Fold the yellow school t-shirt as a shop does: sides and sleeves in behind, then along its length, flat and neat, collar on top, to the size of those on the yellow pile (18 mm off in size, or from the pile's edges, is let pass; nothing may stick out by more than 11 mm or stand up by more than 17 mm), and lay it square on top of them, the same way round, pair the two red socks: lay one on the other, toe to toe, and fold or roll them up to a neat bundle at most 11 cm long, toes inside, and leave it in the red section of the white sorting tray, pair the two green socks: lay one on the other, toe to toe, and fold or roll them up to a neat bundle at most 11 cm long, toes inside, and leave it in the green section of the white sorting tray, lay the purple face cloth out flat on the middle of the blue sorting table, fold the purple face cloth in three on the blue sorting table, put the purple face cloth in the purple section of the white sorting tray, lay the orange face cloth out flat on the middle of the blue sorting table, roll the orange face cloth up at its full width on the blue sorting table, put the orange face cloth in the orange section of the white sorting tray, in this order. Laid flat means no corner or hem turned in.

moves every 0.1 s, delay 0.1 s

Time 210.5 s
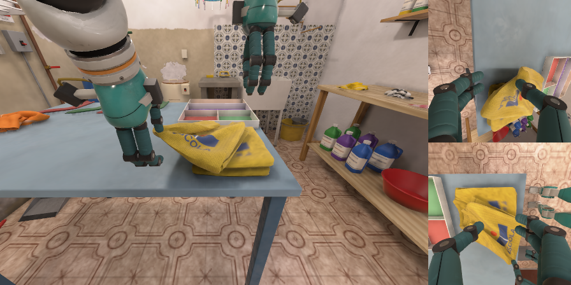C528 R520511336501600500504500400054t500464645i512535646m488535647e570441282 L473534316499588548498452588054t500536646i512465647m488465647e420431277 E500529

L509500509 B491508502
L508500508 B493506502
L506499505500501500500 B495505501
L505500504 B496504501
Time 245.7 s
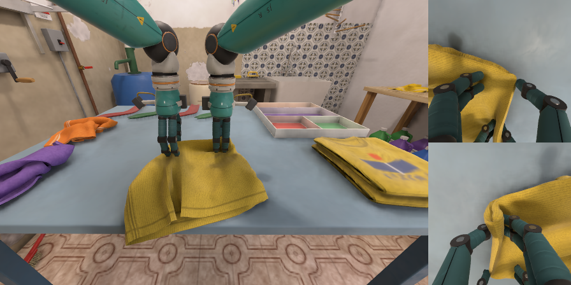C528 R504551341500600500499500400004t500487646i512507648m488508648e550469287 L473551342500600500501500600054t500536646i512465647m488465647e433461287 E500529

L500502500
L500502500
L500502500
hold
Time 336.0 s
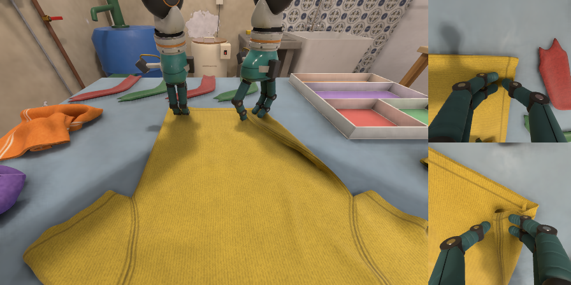C541 R525551339499600499588501548030t500476645i512523647m488523647e572465288 L479551347500599515501485599005t500512646i512490646m488490646e434458290 E500541

R501501502t500505499i500496499m500495499
R502501502t500504500i500496500m500496500
R502501502t500501500i500499500m500499500 Li500497501m500497501
R503500502t500503499i500497499m500497499
R503500502t500506498i500494498m500494498
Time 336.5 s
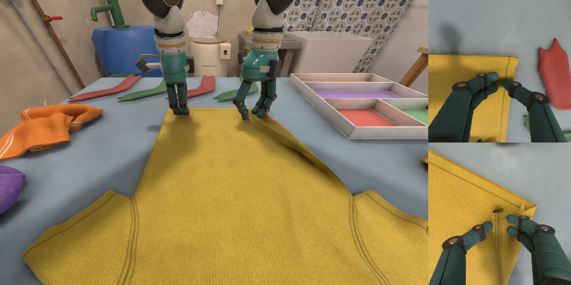C541 R525551339499600499588501548023t500479645i512519646m488519646e572465288 L478551347500599515501485599006t500512646i512490647m488490647e434458290 E500541

R503500502t500508498i500494499m500494499
R503500502m500495499
R503500502t500504499i500496499m500496499
R503500501t500503499i500496499m500496499
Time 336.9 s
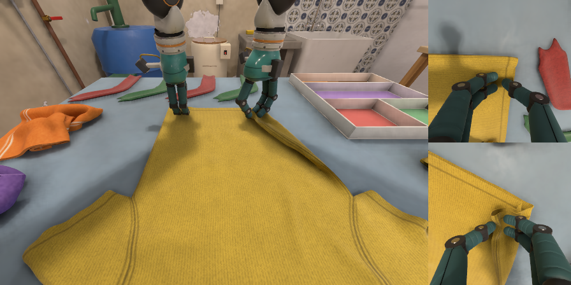C541 R527551340499600499587502548011t500486643i512514645m488514645e573465288 L478551347500599515501485599006t500512646i512489647m488489647e434458290 E500541

R502500501t500503500 Lm500497501
R502500501i500498500
Rt500502500i500498500m500498500
R502501501i500498500m500498500
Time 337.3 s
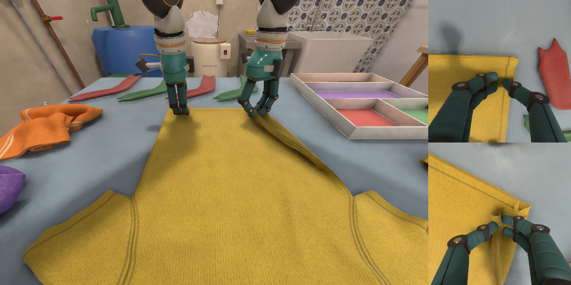C541 R528551340499600499588502548004t500489643i512510644m488510644e574465288 L478551347500599515501485599006t500512646i512489647m488489647e434458290 E500541

Rt500502499i500498500m500498500
Rt500502500i500498500m500498500 L500502500
hold
Rt500502500i500498500m500498500
hold
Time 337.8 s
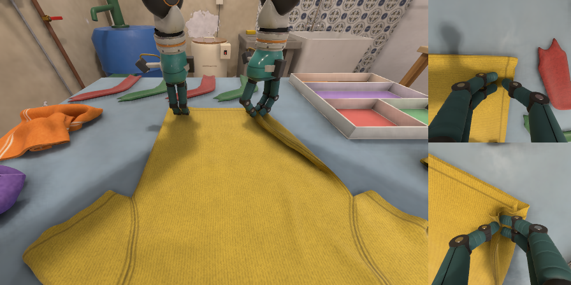C541 R528551340499600499588502548000t500492643i512507644m488507644e574466288 L478551347500599515501485599006t500512646i512489647m488489647e434458290 E500541

Rt500502500i500498500m500498500
Ri500498500m500498500
Rt500503500
Rt500503499i500497499m500497499
hold
Rt500503499m500496499
Ri500497499 Lm500498501
hold
Rt500504498
Ri500497499
R500498500
R500495501500501500500
R502491502501503500500
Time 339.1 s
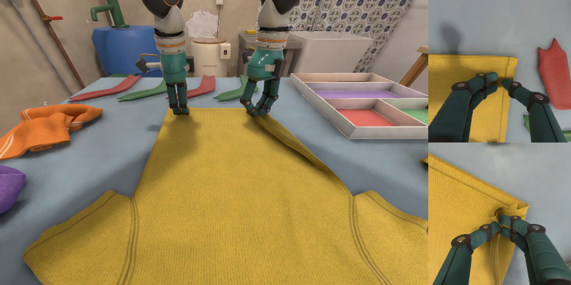C541 R528550341499600499588502548000t500492643i512506645m488506645e574465288 L478551347500599515501485599006t500512646i512489647m488489647e434458290 E500541

R504487503501504499500 Li500499501
R505485503501505499500
R506487503502507500500
R508489504503508500500 Lm500499500
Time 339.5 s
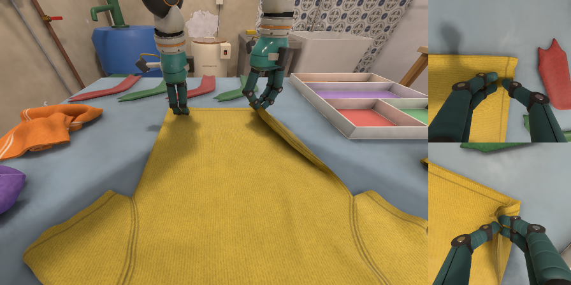C541 R530544342499600501591500541000t500492643i512506645m488506645e576461287 L479551347500599515501485599006t500512646i512489647m488489647e434458290 E500541

R510490505504509500500
R512492506505509501500
R514495506505509501500
R514498505504510500500 Li500498500
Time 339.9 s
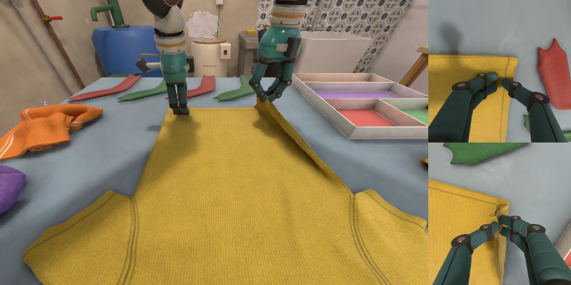C541 R535541344499600508596498528000t500492643i512506645m488506645e581458286 L478551347500599515501485599006t500512646i512489647m488489646e434458290 E500541

R514500505502510500500
R514503504501509501500 Lm500499501
R516506504501510501500t500504499
R514508503501509501500
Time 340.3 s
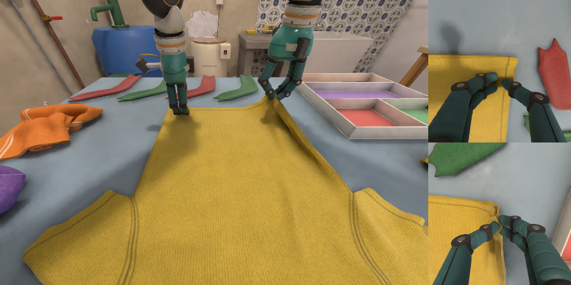C541 R541542346500599511599498514000t500492643i512506645m488506645e585458285 L479551347500599515501485599006t500512646i512489646m488489646e434458290 E500541

R511509503501509501500 Li500499501
R510509502501507501500i500496499m500496499
R509509501500506501500
R507508501500504501500t500504498
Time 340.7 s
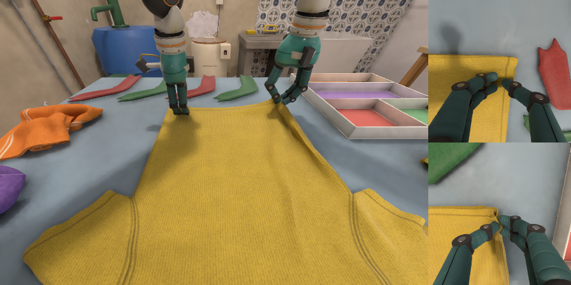C541 R546546347500599512600500503000t500493644i512506645m488506645e587460284 L479551347500599515501485599006t500512646i512489647m488489647e434458290 E500541

R504506501500503500500t500505498
Ri500496499m500495498
R500501500500501500500
hold
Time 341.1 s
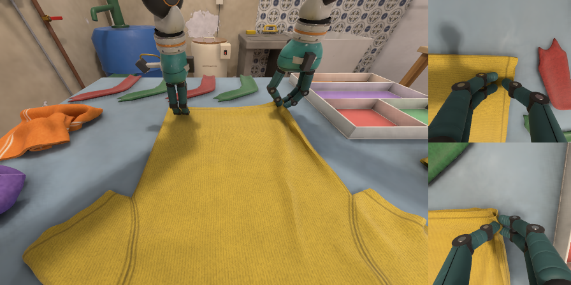C541 R547547347500599512600500500000t500492644i512506646m488506645e588460284 L479551347500599515501485599006t500512646i512489647m488489647e434458290 E500541

Lm500498501
Ri500496498 L500500500i500498501m500497501
L500496499t500503500i500495501m500495501
L501491498t500501500i500497501m500497501
L502485496500502500500t500508500i500491500m500490500
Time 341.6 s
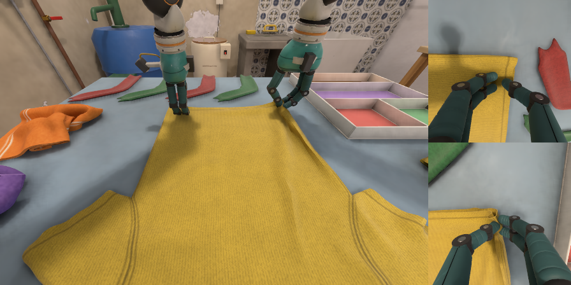C541 R547547347500599512600500499000t500492644i512506646m488506645e588460284 L479550346500599515501485599010t500514646i512487647m488486647e434456289 E500541

L503481493499505500500t500513500i500488499m500488499
L504482490497509500500
L504483488496513501500
L505486486496515501500
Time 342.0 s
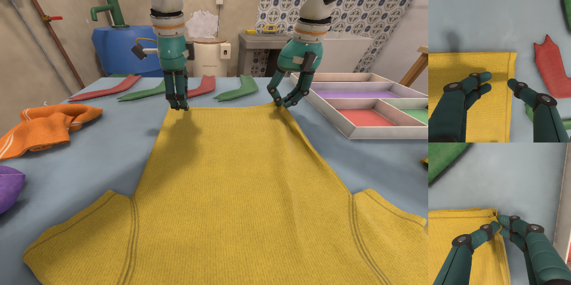C541 R547547347500599512600500499000t500492644i512506645m488506645e588460284 L480542343501599512510488599033t500525646i512476647m488476647e431451289 E500541

L507487485496515501500
L508489483495515501500
L510490480495515502500
L511492480496514501500
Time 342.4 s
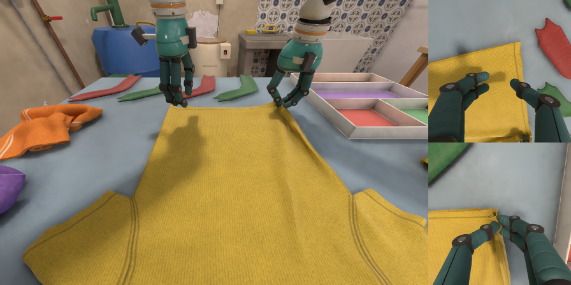C541 R547547347500599512600500499000t500492644i512506645m488506645e588460284 L482537337501600507530493595036t500527646i512474646m488474646e430449288 E500541

L511495481497512501500
L509498484497510501500
L507499488497507501500
L504500493498504500500
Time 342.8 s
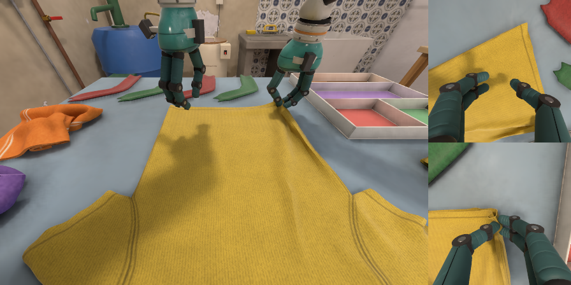C541 R547547347500599512600500499000t500492644i512506645m488506645e588460284 L487535328500600501548499588036t500527646i512474646m488474646e431446288 E500541

hold
hold
L499501500500500500500
hold
R502501500 B499499502
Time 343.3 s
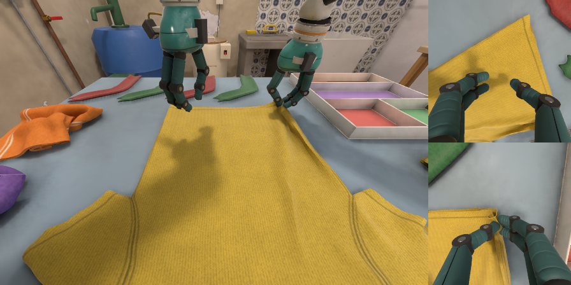C541 R547547347500599512600500499000t500492644i512506645m488506645e588460284 L488535327500600500550500586036t500527646i512474646m488474646e431446288 E500541

R503500500500501500500 B499497505
R505500499500502500500 B498496508
R506500499500502500500 B497495510
R507501499500502500500 B496494512
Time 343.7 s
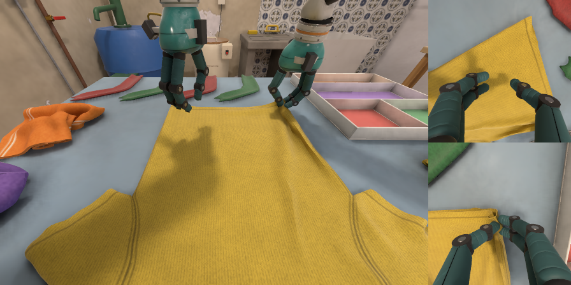C541 R548547347500599512600500498000t500492644i512506645m488506645e589460283 L487535327500600500550500586036t500527646i512474646m488474646e431446287 E500541

R508500499500503500500 B496493514
R509500498500504500500 B496492516
R510500498500504500500 B495491518
R511501498500504500500 B495491519
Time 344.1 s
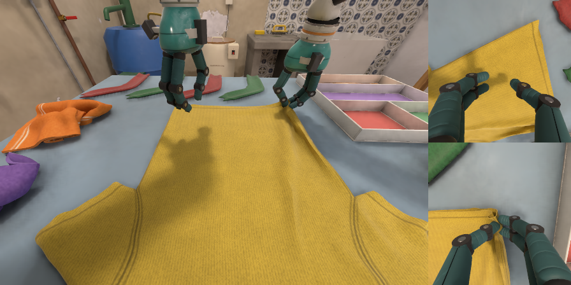C541 R552547346501599512600500493000t500492644i512506645m488506645e591460283 L488535327500600500550500586036t500527646i512474646m488474646e431446287 E500541

R512500498500504500500 B494490521
R512500498500504500500 B494489522
R512500497500505500500 B494489523
R513500497500505500500 L501500500 B494489523
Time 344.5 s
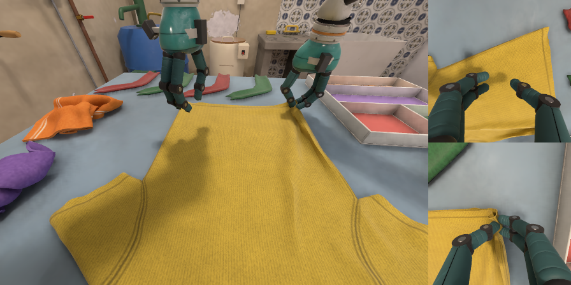C541 R557547345501599512599500487000t500492644i512506645m488506645e595459281 L488535327500600500550500586036t500527646i512474646m488474646e431447287 E500541

R512500497500505500500 B494488523
R512500496500505500500 B493488524
R513500496500505500500 B493488524
R512500496500505500500 B494489523
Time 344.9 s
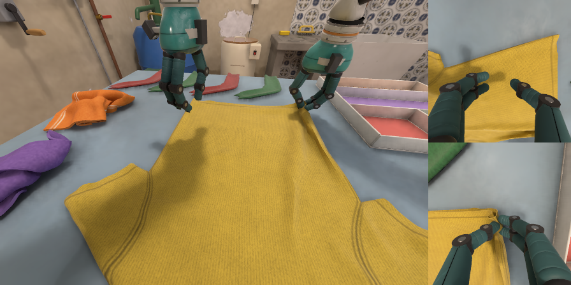C541 R562547343502599512598500479000t500492644i512506645m488506645e598458279 L488535327500600500550500586036t500527646i512474646m488474646e431446287 E500541

R511500496500505500500 B494489522
R511501497500504500500 B494489522
R510500496500504500500 B494490521
R510499496500504500500 B495491519
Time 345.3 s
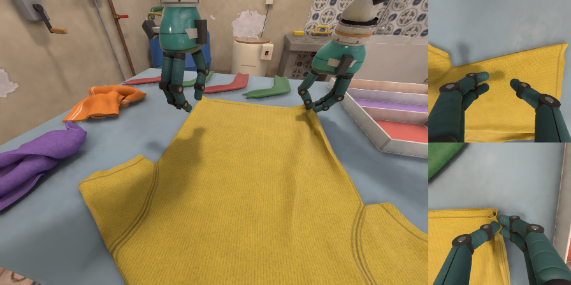C541 R567547342503599512596500473000t500492644i512506645m488506645e601458277 L488535327500600500550500586036t500527646i512474646m488474646e431446287 E500541

R508500496500504500500 B495491517
R508501497499503500500 B496492516
R507501497499503500500 B496493514
R506500498500502500500 B497494512
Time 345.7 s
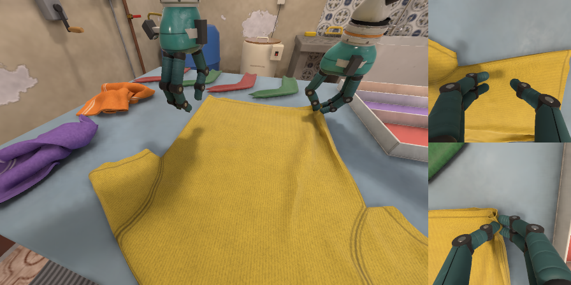C541 R571547340503599511595500468000t500492644i512506645m488506645e603457276 L488535327500600500550500586036t500527646i512474646m488474646e431447287 E500541

R504500498500502500500 B497495509
R503500498 B498497507
R502500499 B499498504
hold
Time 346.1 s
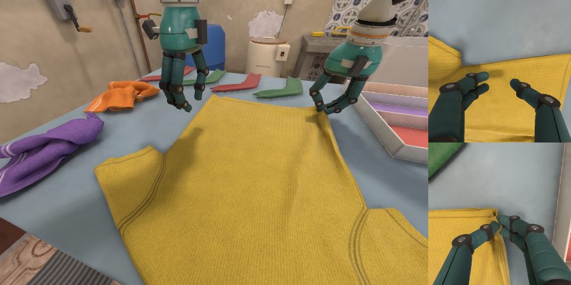C541 R572547339504599511594500465000t500492644i512506645m488506645e604457275 L488535327500600500550500586036t500527646i512474646m488474646e431447288 E500541

hold
hold
hold
L506499495500502500500
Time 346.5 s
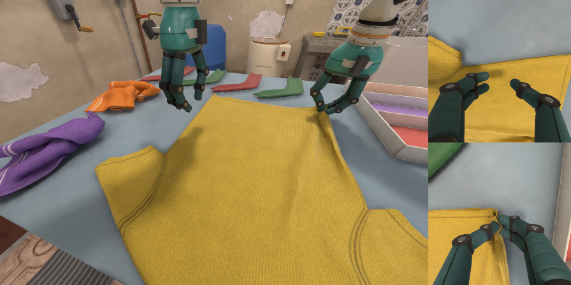C541 R573547339504599511594500465000t500492644i512506645m488506645e605457275 L488535327500600500550500586036t500527646i512474646m488474646e431446288 E500541

L514498489500505500500
L522498483500508500500
L528498479500510500500
L530498477500510500500
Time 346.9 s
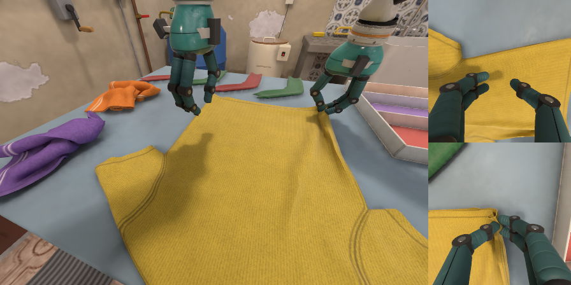C541 R573547339504599511594500465000t500492644i512506645m488506645e605457275 L496534320500600500559500581036t500527646i512474646m488474646e436445288 E500541

L530498475500511500500
L529498475500511500500
L529498476500511500500
L529497477500510500500
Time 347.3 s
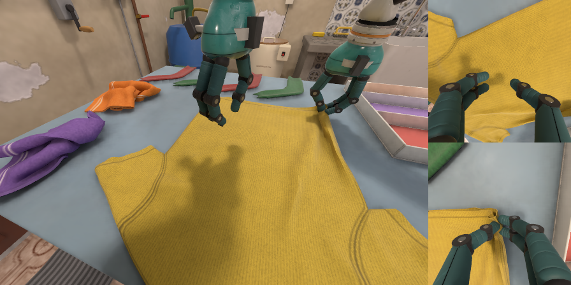C541 R573547339504599511594500465000t500492644i512506645m488506645e605457275 L509533310500600501571500570036t500527646i512474646m488474646e444444288 E500541

L529497476499511500500
L529498476499511500500
L530499476500511500500
L531499476500511500500
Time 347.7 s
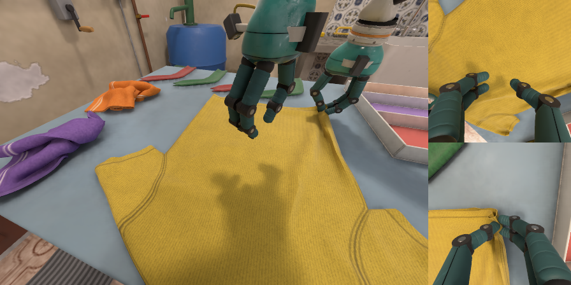C541 R573547339504599511594500465000t500492644i512506645m488506645e605457275 L521533299500600500582500557036t500527646i512474646m488474646e454444287 E500541

L531499475500510500500
L530500475500509500500
L530501476500508500500
L531501476500507500500
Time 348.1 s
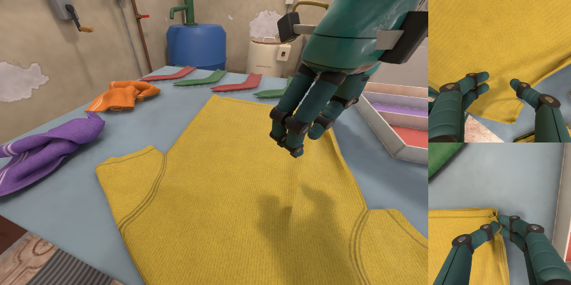C541 R573547339504599511594500465000t500492644i512506645m488506645e605457275 L534532289499600500589500546036t500527646i512474646m488474646e466445284 E500541

L532501475500507499500
L531502475500507499500
L530503476500507500500e529503487
L529503476500507500500e529503485
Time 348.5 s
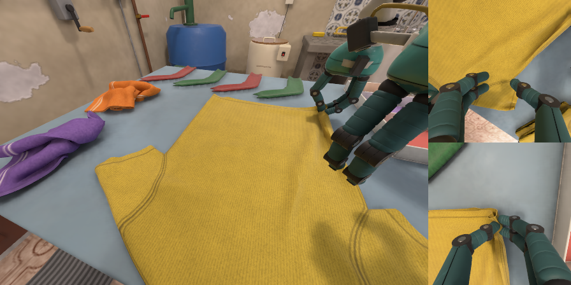C541 R573547339504599511594500465000t500492644i512506645m488506645e605457275 L548533278500600500593500536036t500527646i512474646m488474646e478447279 E500541

L529503476500507500500
L528504477500506500500
L528507478500506499500
L525506481500506499500
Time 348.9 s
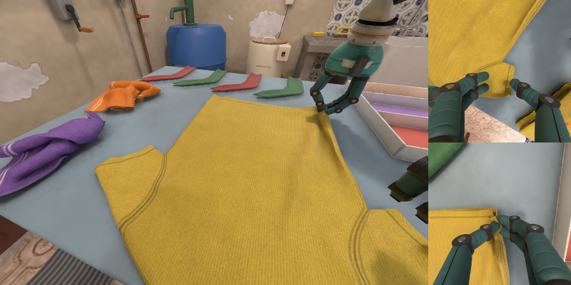C541 R573547339504599511594500465000t500492644i512506645m488506645e605457275 L560535268500600500596500527036t500527646i512474646m488474646e490451272 E500541

L521505484500505500500
L516503487500504500500
L511502490
L505501495500501499500
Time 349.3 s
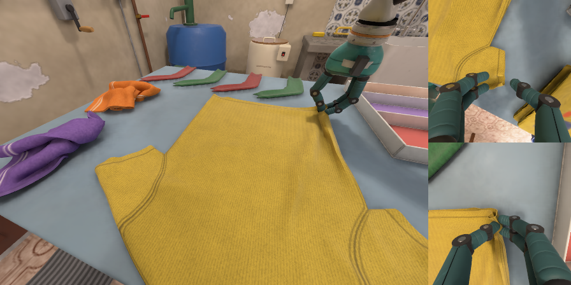C541 R573547339504599511594500465000t500492644i512506645m488506645e604457275 L567537262499600500598501521036t500527646i512474646m488474646e497454267 E500541

hold
L500500500
hold
hold
L498503501500499501500
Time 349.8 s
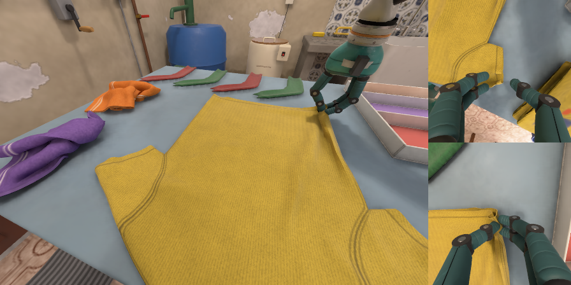C541 R573547339504599511594500465000t500492644i512506645m488506645e605457275 L568537261500600500598500521036t500527646i512474646m488474646e497454267 E500541

L495507502500498501500
L493512502500497501500
L492516502500497501500
L495518501500497502500
